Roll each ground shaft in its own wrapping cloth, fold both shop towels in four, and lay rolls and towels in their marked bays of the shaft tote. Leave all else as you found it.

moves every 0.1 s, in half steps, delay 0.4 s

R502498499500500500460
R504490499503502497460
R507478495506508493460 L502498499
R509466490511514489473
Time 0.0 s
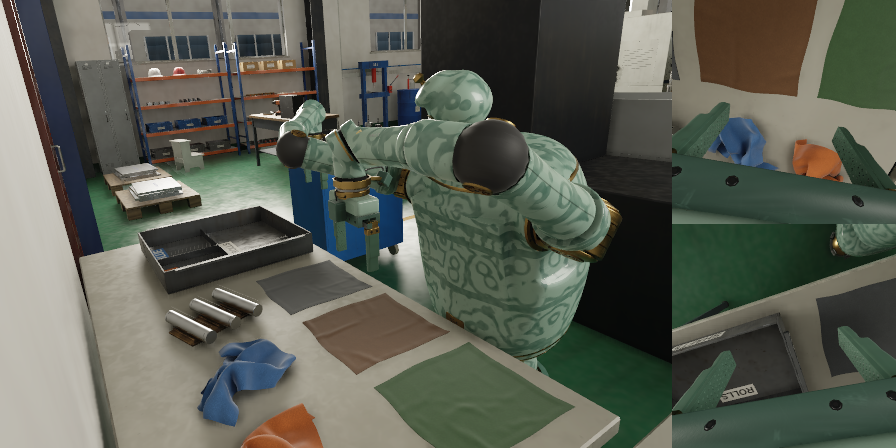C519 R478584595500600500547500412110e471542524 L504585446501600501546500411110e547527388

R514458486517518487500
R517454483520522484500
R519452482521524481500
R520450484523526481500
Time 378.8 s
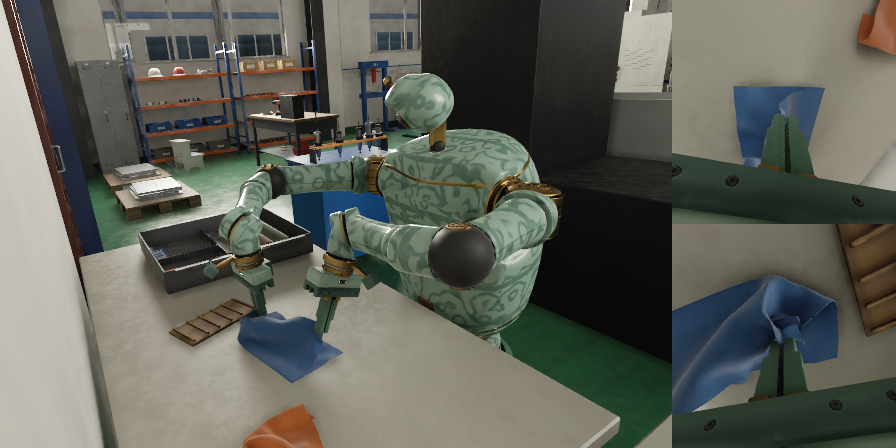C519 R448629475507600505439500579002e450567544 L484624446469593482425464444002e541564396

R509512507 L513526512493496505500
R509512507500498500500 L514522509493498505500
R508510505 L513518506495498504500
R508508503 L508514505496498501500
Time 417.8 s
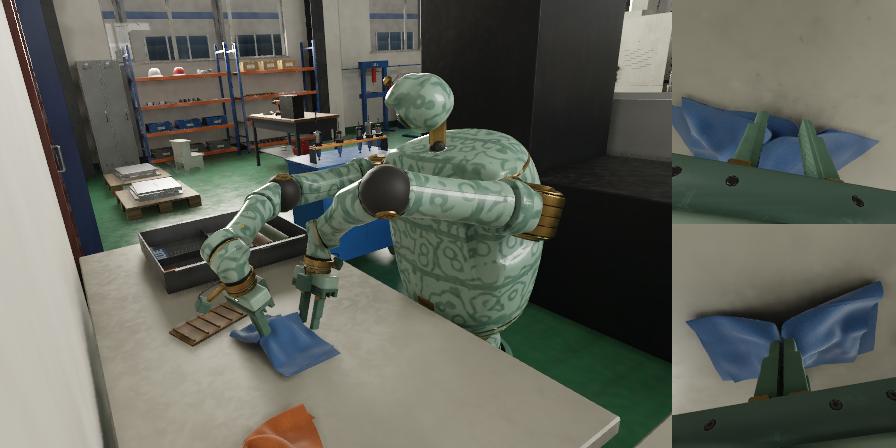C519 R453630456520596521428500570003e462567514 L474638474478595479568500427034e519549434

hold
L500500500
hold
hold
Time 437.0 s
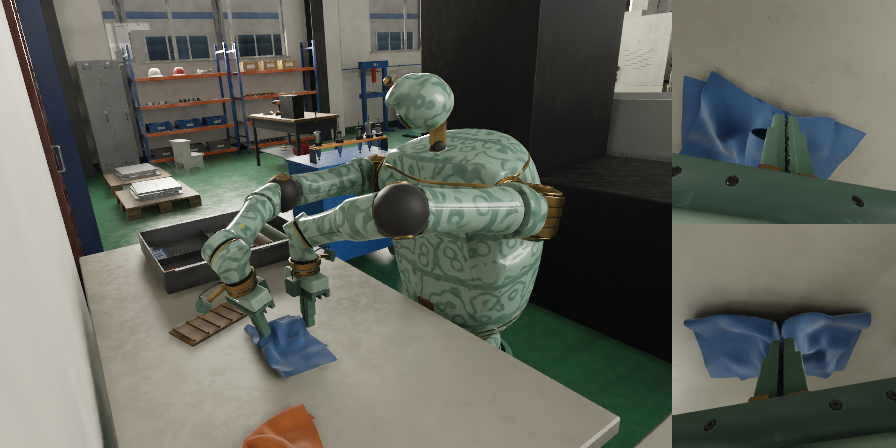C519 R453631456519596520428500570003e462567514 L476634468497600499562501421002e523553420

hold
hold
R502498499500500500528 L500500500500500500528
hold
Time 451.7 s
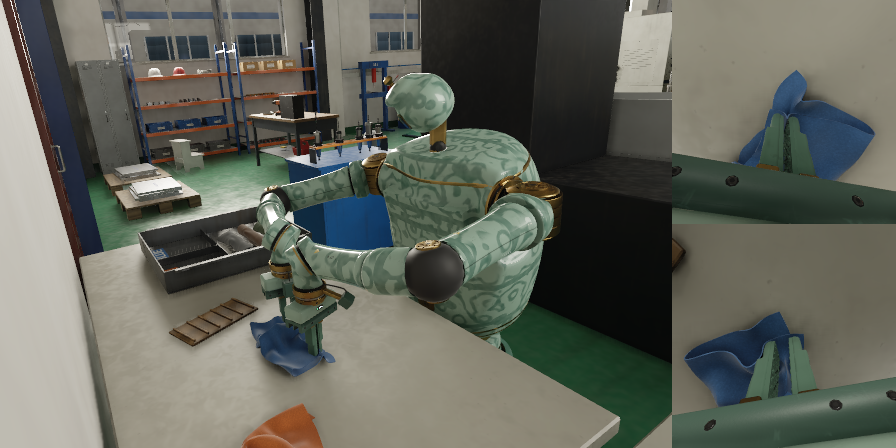C519 R462641485500600500592500539012e450584556 L479640452500600501437501423004e533573404

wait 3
R501504502
hold
hold
R500498500500500500514
R500494500500500500503
R498490501
R500484500
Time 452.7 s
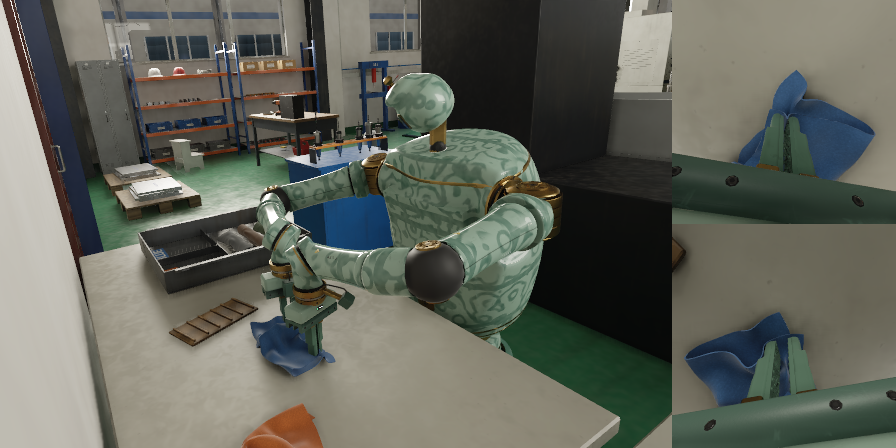C519 R462641485499600500592501539011e450584556 L479640452500600501437501423004e533573404

R500482500
hold
R500496500
hold
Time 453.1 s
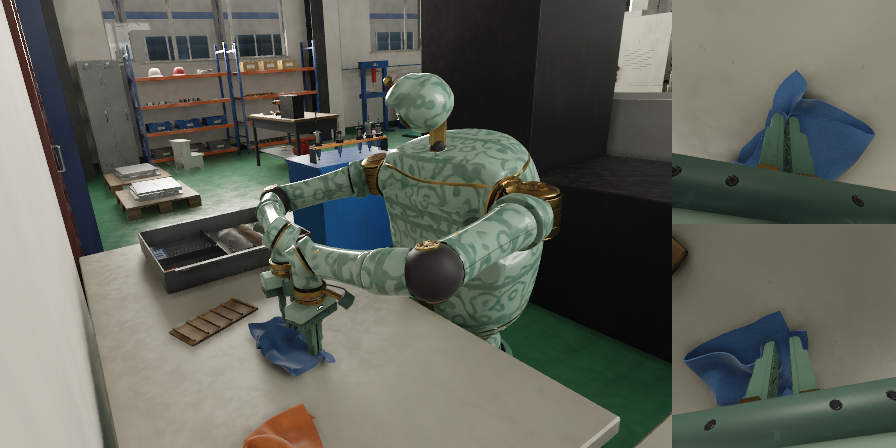C519 R462640485499600500592501539014e450584556 L479640452500600501437501423004e533573404

hold
hold
hold
hold
R500502500
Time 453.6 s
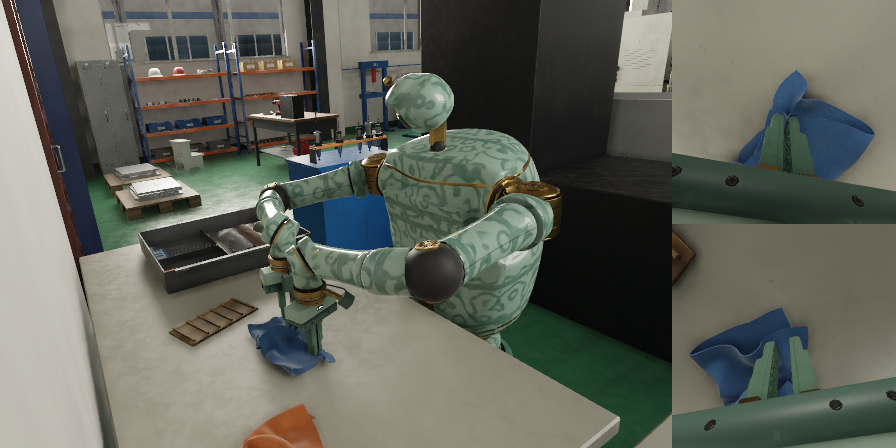C519 R462638485499600500592501539014e450582556 L479640452500600501437501423004e533573404

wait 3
R497492497500500500530
R492484497
R490478495
R488482496500502500500
R488492496
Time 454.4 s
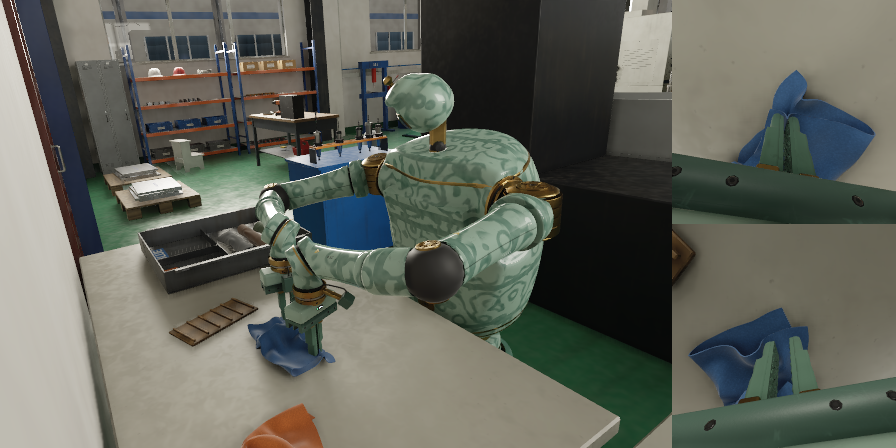C519 R462638485499600500592501539014e450583556 L479640452500600501437501423004e533573404

R488502496
R492516497
R495526498
R500526500
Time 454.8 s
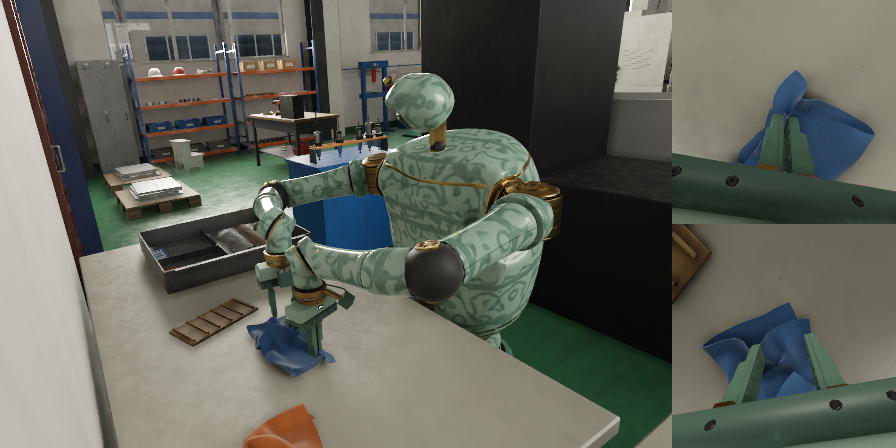C519 R460634484500600500592501538044e449580556 L479640452500600501437501423004e533573404

R500522500
R500516500
R500510500
R500506500
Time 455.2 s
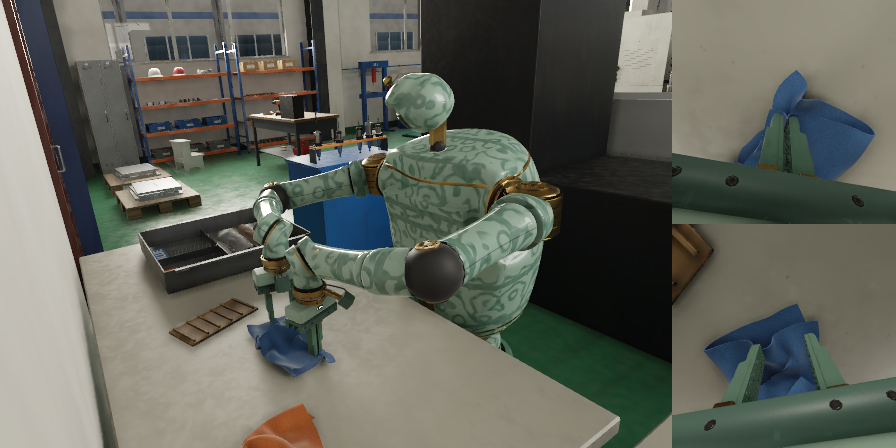C519 R458638483500600500592500538044e450582555 L479640452500600501437501423004e533573404

R500502500
hold
hold
hold
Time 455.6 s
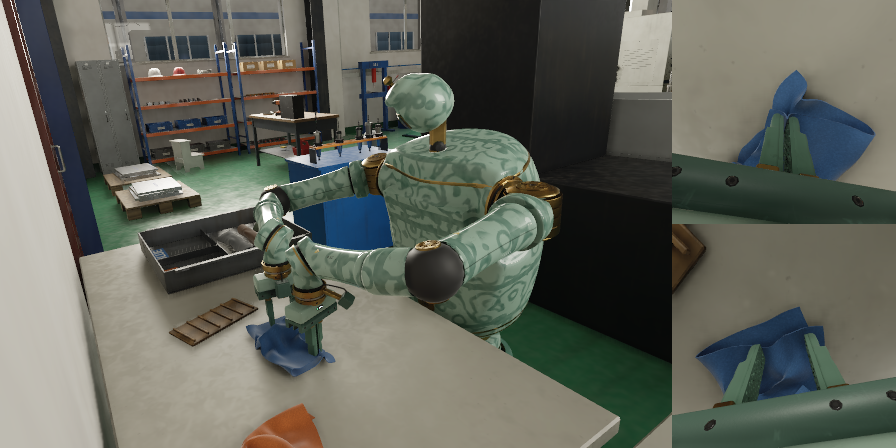C519 R458641483500600500592501538044e450584555 L479640452500600501437501423004e533573404

R500502500
R500504500
R500506500
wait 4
R500506500500500500497
hold
R500504500
hold
hold
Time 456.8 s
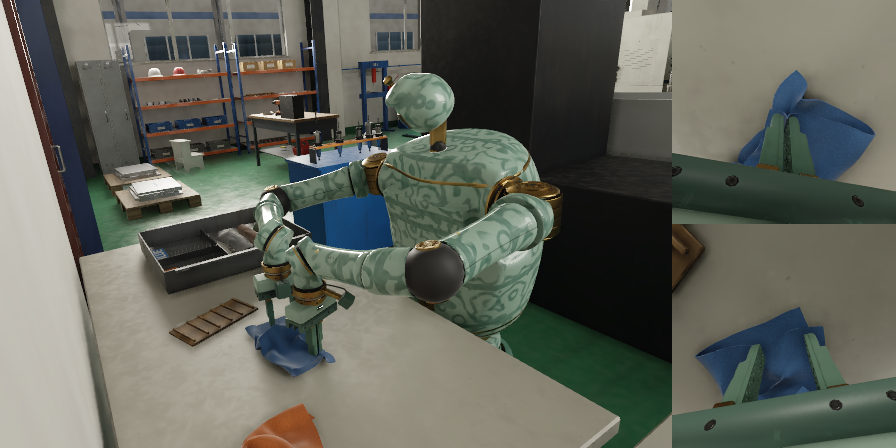C519 R458641483500600500592500538044e450584555 L479640452500600501437501423004e533573404

hold
R500506500502500499492
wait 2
R500504500499500498500
hold
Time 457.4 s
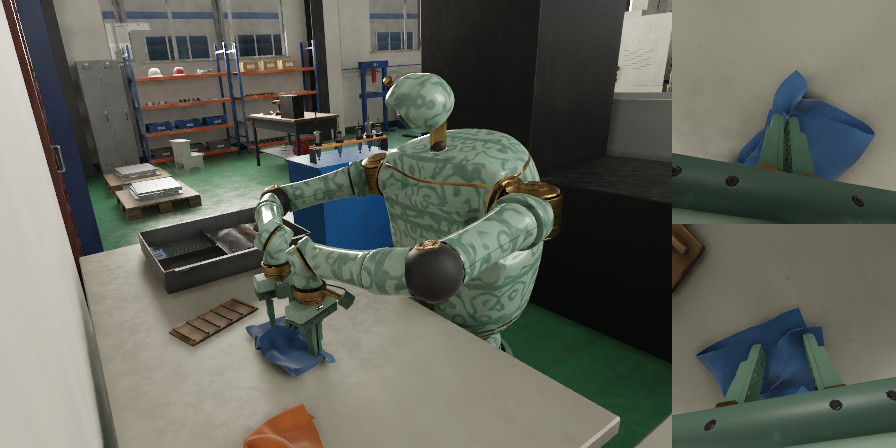C519 R458641483500600500592500538034e450584555 L479640452500600501437501423004e533573404

hold
R501506502
hold
hold
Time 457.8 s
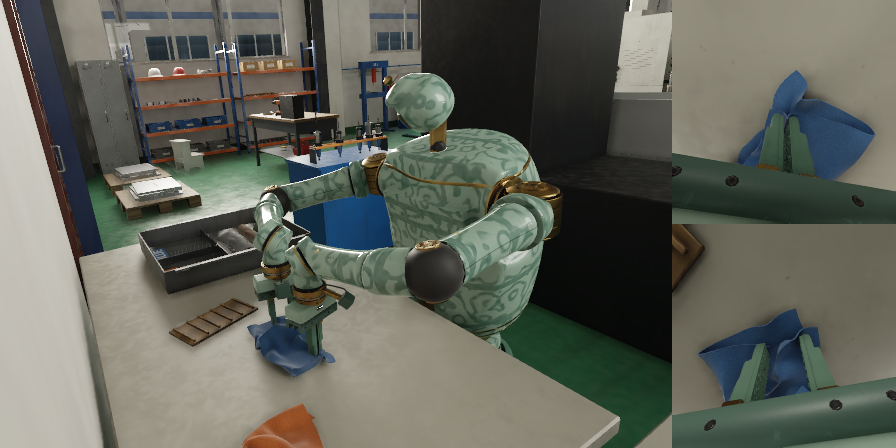C519 R458641483501600500592499538033e450584555 L479640452500600501437501423004e533573404

R500506500502500499490
hold
R501504502500500500497
hold
R500506500
hold
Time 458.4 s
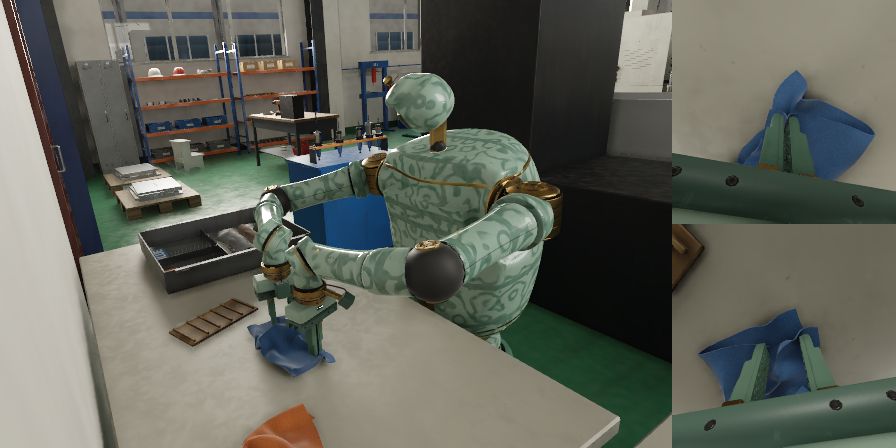C519 R458641483501600500592499538025e450584555 L479640452500600501437501423004e533573404

hold
R500506500502500499490
hold
hold
hold
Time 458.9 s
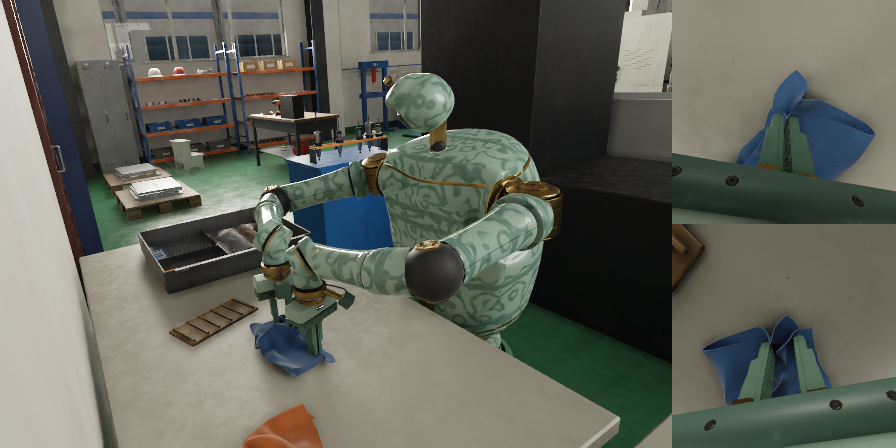C519 R458641483501600500592499538022e450584555 L479640452500600501437501423004e533573404

R501504502
hold
hold
R500504500500500500493
R500506500500500500493
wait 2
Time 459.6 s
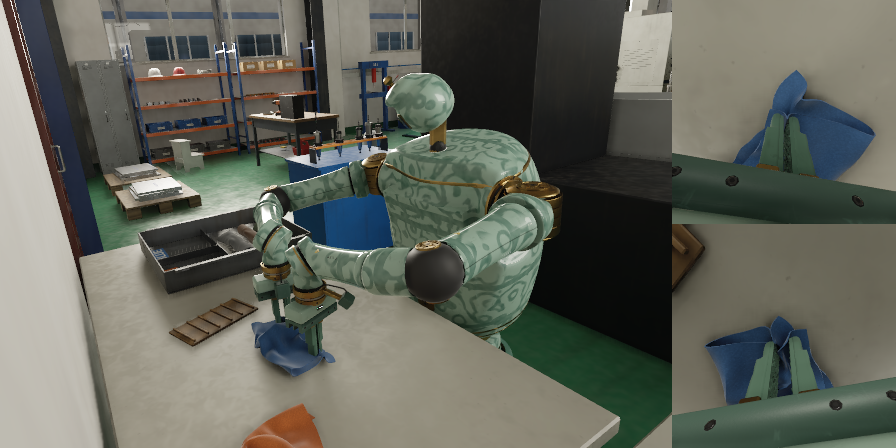C519 R458641483501600501592499538013e450584555 L479640452500600501437501423004e533573404

hold
R503504501500500500490
hold
R501506502
hold
